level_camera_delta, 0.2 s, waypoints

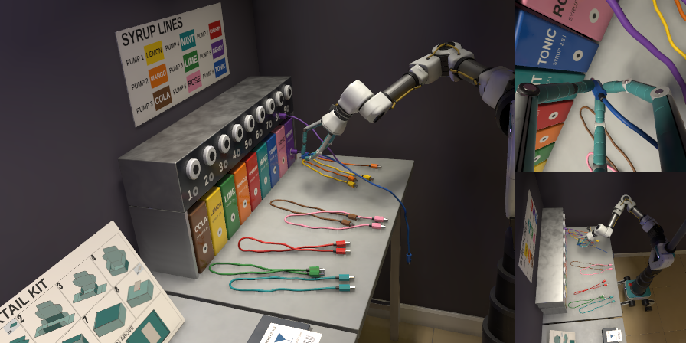R 108 672 1611, -57 77 28, 68 63 -38, 11, tips 0 -15 197, 8 5 198, -10 5 198. Base. Camera 1681, -4 41 91, 99 10 0

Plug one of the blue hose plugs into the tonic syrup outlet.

R460540521517492533515t500523491i469483483m531482483 B500500500
